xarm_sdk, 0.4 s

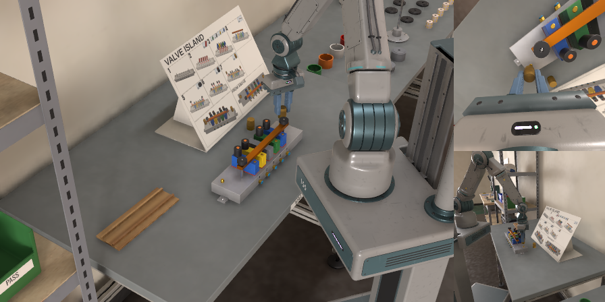R 85 -437 94, 0 0 -100, 98 17 -1, 23. Base. Camera 692 1003 1148, -23 -75 -62, -96 29 0
arm.set_servo_cartesian([85.0, -437.1, 94.0, -179.7, 0.1, 100.1])
arm.set_gripper_position(176)
base.move(0.0, 0.0, 0.0)

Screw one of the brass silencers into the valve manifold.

arm.set_servo_cartesian([86.7, -437.2, 80.5, -179.8, 0.0, 101.2])
arm.set_gripper_position(99)
